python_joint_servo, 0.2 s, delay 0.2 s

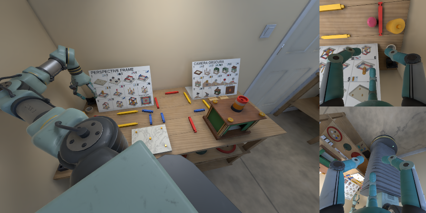R joints 3 124 -7 108 -67 89 -19, 335 -427 323, 0 29 -96, -100 0 0, 49, tips 0 -33 147, 28 16 147, -28 16 146. L joints 94 118 -86 75 -132 121 92, 78 752 179, 2 -5 -100, -100 6 -2, 64, tips 0 40 146, 35 -19 147, -34 -20 147. Torso joints 328. Base. Head 50 45. Camera 74 63 606, 45 54 -71, 77 -64 0
right.servo_j([0.053, 2.160, -0.126, 1.876, -1.174, 1.555, -0.339])
right.gripper.move(0.049)
right.move_thumb(0.000, -0.033, 0.147)
right.move_index(0.028, 0.016, 0.147)
right.move_middle(-0.028, 0.016, 0.146)
left.servo_j([1.635, 2.068, -1.499, 1.317, -2.307, 2.110, 1.612])
left.gripper.move(0.064)
left.move_thumb(0.000, 0.040, 0.146)
left.move_index(0.035, -0.019, 0.147)
left.move_middle(-0.034, -0.020, 0.147)
torso.move(0.328)
base.move(0.000, 0.000, 0.000)
head.move(0.872, 0.784)

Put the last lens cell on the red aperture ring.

right.servo_j([0.051, 2.160, -0.126, 1.877, -1.175, 1.553, -0.338])
right.move_thumb(0.000, -0.032, 0.147)
left.servo_j([1.753, 2.036, -1.666, 1.062, -2.296, 1.952, 1.525])
left.move_index(0.035, -0.020, 0.147)
left.move_middle(-0.035, -0.020, 0.147)
